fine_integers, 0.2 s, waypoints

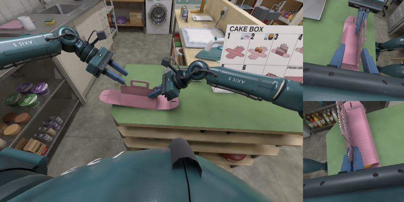R 456 89 953, -6 77 -64, 100 9 1, 3. L 464 204 1022, 6 -76 -64, -100 -7 -1, 39. Base. Head 12 49. Camera 105 16 1328, 64 13 -76, 20 -98 0
45634,8920,95337,-16040,-17731,-7680,285,46444,20400,102237,17716,-16558,8349,3913,0,0,0,2009,8607

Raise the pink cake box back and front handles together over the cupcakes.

45884,8876,95290,-16320,-17512,-7626,0,46567,20568,100996,17771,-16650,8183,3962,0,2,1,2020,8606
